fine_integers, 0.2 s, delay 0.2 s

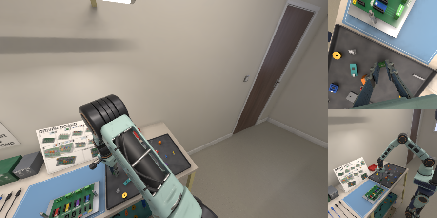R 499 205 36, 0 0 -100, 76 65 0, 22. Base. Camera 1 96 742, 78 -38 -51, -44 -90 0
49882,20468,3634,13201,28450,-48,2207,0,0,0

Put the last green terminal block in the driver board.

49883,20465,4233,13191,28446,-38,0,13,11,0
